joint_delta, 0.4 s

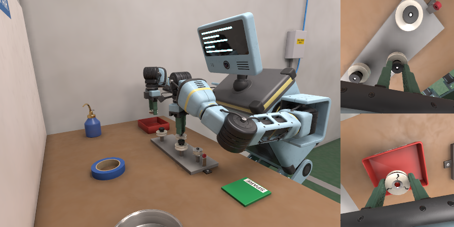R joints 145 58 -84 106 -74 108 -130, 484 -311 946, 0 1 -100, -1 100 1, 48. L joints 127 8 -63 93 92 -116 -150, 473 -2 932, 0 -1 -100, -83 -56 0, 24. Torso joints 251. Base. Camera 843 721 1223, -39 -88 -26, -91 41 -3

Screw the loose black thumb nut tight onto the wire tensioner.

R500500500500500500500495 L500500500500500500484515 B500500500
